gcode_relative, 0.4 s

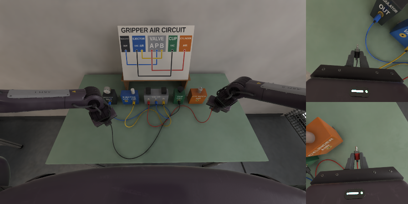R 511 -370 80, 30 -17 -94, -49 -87 0, 15. L 430 263 78, 27 20 -94, 59 -81 -1, 15. Base. Head 0 56. Camera 127 0 709, 56 0 -83, 0 -100 0

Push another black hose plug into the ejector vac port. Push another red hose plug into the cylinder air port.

T1 G91 G1 X-9.6 Y54.5 Z-6.5 A-0.3 B0.0 C18.9 S0.5
T2 G91 G1 X47.9 Y-64.8 Z-4.6 A-0.1 B-0.3 C-22.1 S0.5
